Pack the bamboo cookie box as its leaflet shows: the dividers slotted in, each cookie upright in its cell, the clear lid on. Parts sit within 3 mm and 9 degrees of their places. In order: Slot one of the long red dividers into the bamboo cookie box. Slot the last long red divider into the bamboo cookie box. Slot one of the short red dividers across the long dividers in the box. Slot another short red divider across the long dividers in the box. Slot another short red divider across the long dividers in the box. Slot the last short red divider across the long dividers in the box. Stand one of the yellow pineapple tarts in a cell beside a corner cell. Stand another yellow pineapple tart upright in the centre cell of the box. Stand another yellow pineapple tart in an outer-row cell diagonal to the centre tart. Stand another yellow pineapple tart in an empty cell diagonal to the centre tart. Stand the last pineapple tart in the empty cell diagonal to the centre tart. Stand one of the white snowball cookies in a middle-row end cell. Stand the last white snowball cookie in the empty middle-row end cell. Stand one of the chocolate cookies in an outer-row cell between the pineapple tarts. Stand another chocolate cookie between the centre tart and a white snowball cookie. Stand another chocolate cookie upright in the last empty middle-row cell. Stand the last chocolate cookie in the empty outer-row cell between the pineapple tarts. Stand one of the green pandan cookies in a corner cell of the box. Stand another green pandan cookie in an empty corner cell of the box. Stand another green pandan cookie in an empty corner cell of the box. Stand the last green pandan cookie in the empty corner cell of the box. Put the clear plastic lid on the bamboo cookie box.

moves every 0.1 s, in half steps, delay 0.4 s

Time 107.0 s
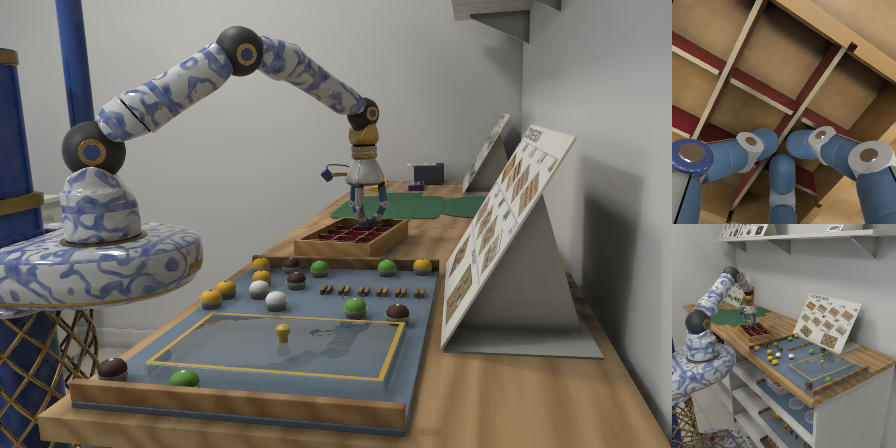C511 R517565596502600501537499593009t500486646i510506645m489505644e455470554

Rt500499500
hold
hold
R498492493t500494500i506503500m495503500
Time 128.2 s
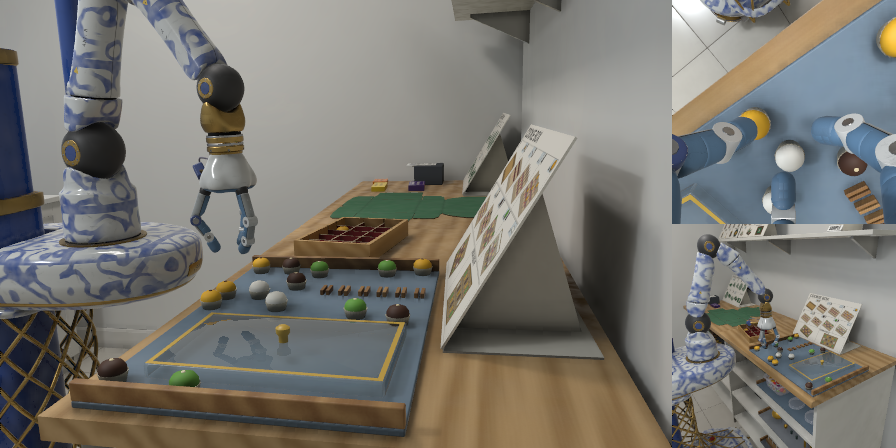C511 R457556488502600500598498520042t500471646i525515647m474514647e409434518

R500510497
hold
hold
hold
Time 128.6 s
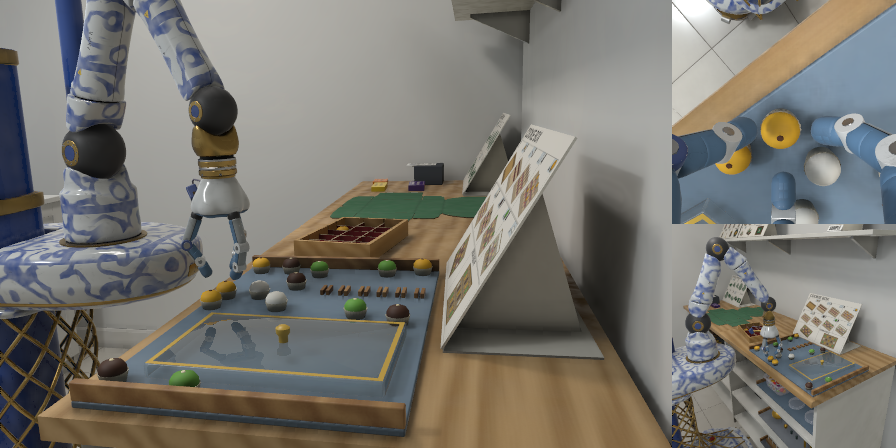C511 R455563484502600500598498519042t500471646i525515647m474514647e414437513

R499502499
R500506497
R500512497
R501516499
R503516500
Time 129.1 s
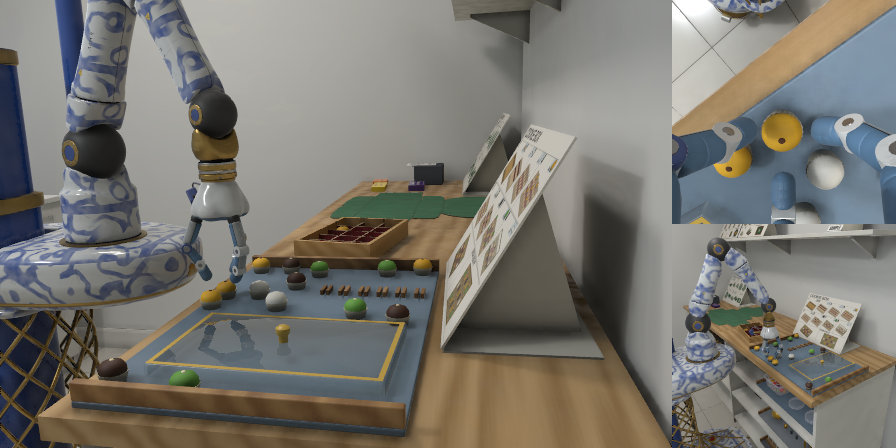C511 R455563483502600499598498519042t500471646i525515647m474514647e414437513

R503516500
R500512500
R500510500
hold
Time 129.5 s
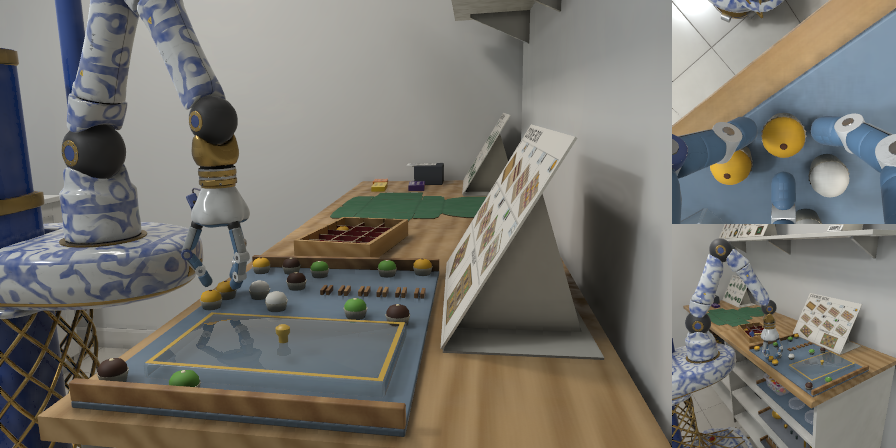C511 R456567483502600500598499519042t500471646i525515647m474514647e417438511

hold
hold
Rt500502500i497498500m503499500
Rt500505500i495497500m505498500
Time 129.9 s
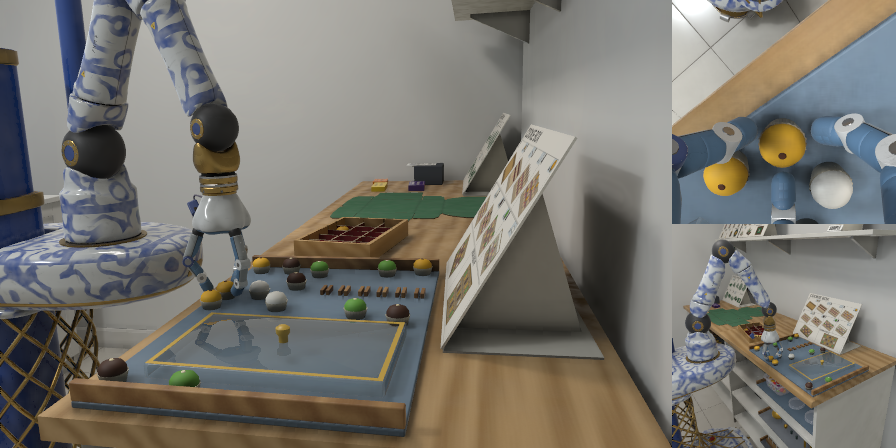C511 R456569483502600499598499519042t500471646i525515647m474514647e418439510

hold
Rt500504500i495497500m505497500
Rt500505500i495497500m505497500
Ri495497500m505497500
Rt500501500i498499499m501499499
